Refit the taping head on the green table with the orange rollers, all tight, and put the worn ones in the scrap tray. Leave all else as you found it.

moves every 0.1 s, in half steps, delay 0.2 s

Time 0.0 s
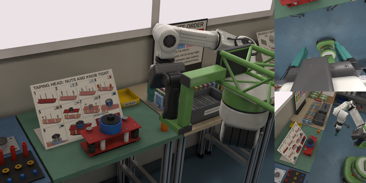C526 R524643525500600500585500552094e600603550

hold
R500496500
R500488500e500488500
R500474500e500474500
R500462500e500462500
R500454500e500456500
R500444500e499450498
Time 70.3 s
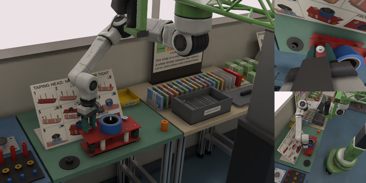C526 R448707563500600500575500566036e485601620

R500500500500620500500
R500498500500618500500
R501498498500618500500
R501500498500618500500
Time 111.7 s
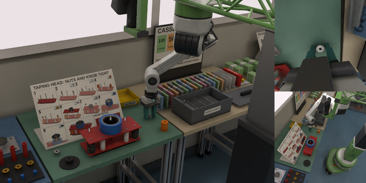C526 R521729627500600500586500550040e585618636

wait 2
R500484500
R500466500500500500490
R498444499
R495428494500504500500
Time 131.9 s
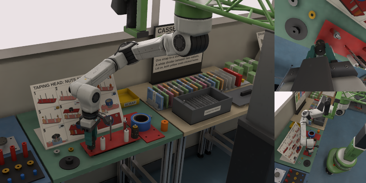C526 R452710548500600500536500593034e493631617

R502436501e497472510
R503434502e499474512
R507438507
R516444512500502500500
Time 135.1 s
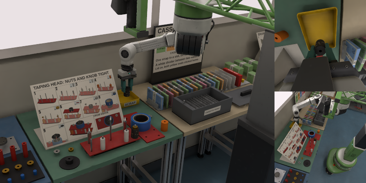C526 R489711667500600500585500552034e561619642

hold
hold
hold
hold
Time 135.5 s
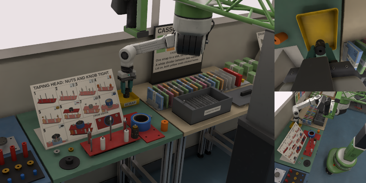C526 R489712668500600500585500553034e560620642

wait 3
R500508503
R500520507
R499534504
R499540502e489528492
R500534500e490524493
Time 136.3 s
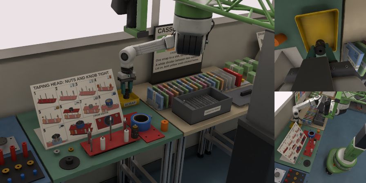C526 R489716669500600499585500552034e559622642

R500522500e495518494
R500512500
R500508500500500500515
hold
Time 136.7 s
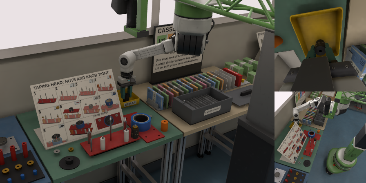C526 R489721669500600500585500553034e557626640

hold
hold
hold
hold
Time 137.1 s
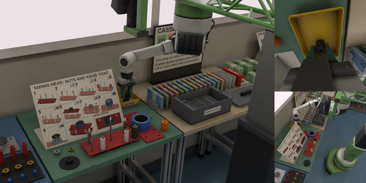C526 R488722669500600500585500553044e557627640

hold
hold
R501484498
R501464498
R502436501
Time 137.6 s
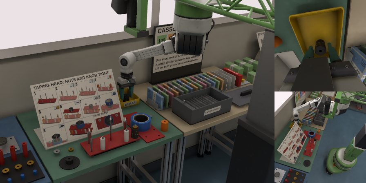C526 R488721668500600500585500553049e557626640

R498414499501502498500
R486402495500510500500
R473406490500518500500
R453420486500530500500
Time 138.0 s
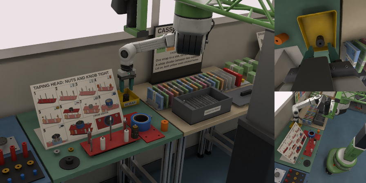C526 R487704668500600500587500550049e560616643

R433434480500540500500
R416452473500552500500
R404466469500562500500
R399482470500566500500
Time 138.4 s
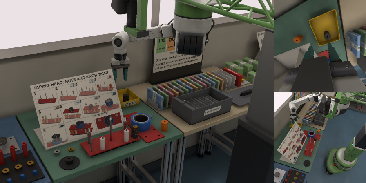C526 R475690664500600501597500524049e552609645

R402496469500564500500
R415518474499554502500
R433536480499544502500
R455558488500530500500
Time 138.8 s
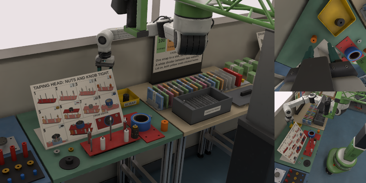C526 R455689658500600500598500480049e533610643

R471576489502518501500
R486590495502508501500
R496594499
R500576500
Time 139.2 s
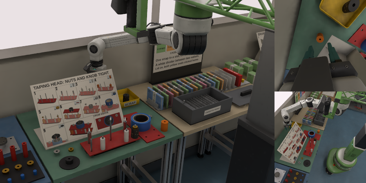C526 R448704656500600500594500465049e524619639

R500548500
R502522501
hold
hold
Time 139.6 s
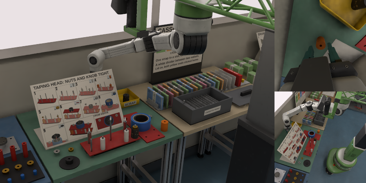C526 R448716656500600500594500465049e521625636

hold
hold
R502510501500502500500
R504522501
R503528500
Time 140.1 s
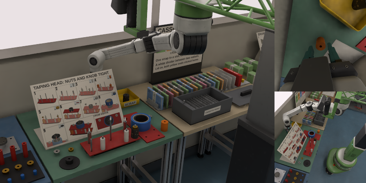C526 R448717656500600500593500464049e521626636

R500524500500500500460
R500518500500500500460
R501510498500500500460
hold
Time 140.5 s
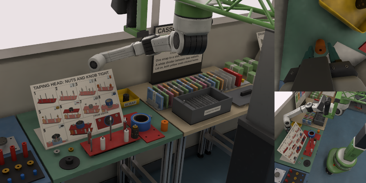C526 R448722656500600500593500464049e520629634

R500500500
R500500500500500500460
hold
R500500500
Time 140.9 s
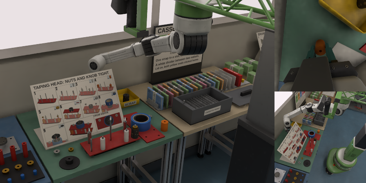C526 R448723656500600500593500464034e520629634

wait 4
R500484500
R500464500
R502430501e522468521
R501402498
R500378500
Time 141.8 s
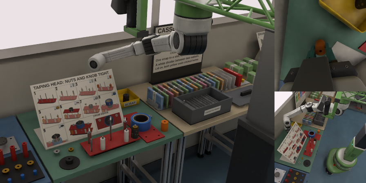C526 R448718656500600500593500464034e522626636

R500370500
R500366500
R500366500
R500374497
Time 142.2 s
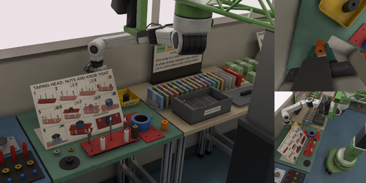C526 R448693656500600500593500464034e527611642

R500384493
R500398486
R501412478
R499428463
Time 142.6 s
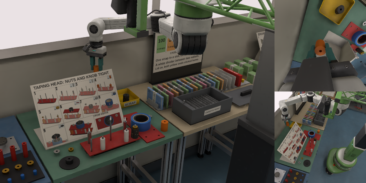C526 R448668655500600500593500464034e530597644

R502440452
R501454440
R503468431
R502484418
